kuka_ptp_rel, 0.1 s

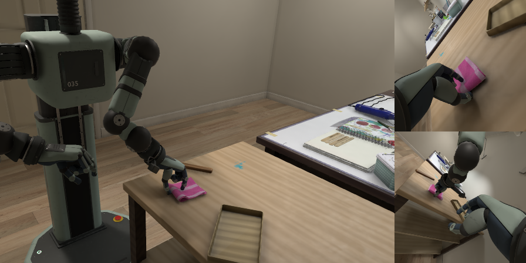R joints 106 67 57 114 11 -18 -101, 478 -152 132, 17 39 -91, 39 82 42, 16, tips 13 20 104, 13 59 105, 5 37 62, -8 33 55. L joints 106 -20 34 75 73 -20 78, 506 100 15, 9 2 -100, -14 -99 -3, 19, tips 13 -18 104, 13 -62 105, 5 -37 62, -8 -34 56. Torso joints 664. Camera 1144 -387 544, -69 61 -39, 64 76 5

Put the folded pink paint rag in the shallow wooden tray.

R: GRIP(15.7)
L: PTP_REL {A1 -0.17, A2 -0.05, A3 -0.10, A4 -0.14, A5 -0.06, A6 0.03, A7 0.01}
L: GRIP(13.7)
L: SET_thumb({thumb_x 0.0, thumb_y -1.4, thumb_z 0.0})
L: SET_index({index_x 0.0, index_y 1.1, index_z 0.0})
